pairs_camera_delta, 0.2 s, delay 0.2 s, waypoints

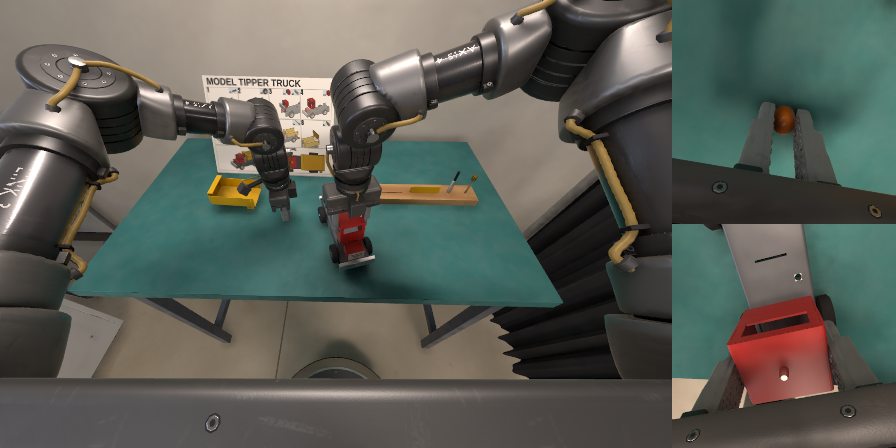R 32 0 533, 1 62 79, 96 -21 16, 59. L -152 -30 679, 0 62 79, -17 -77 61, 17. Base. Head 0 52. Camera 532, 0 -62 -79

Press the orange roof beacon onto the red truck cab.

R: position x=+1 y=+5 z=+8 rotation rx=-0.4 ry=+0.3 rz=+0.4 grip=-10 | L: position x=+0 y=+0 z=+0 rotation rx=+0.0 ry=+0.5 rz=+0.3 grip=-17 | base forward=+0 left=+0 turn_left=+0.0
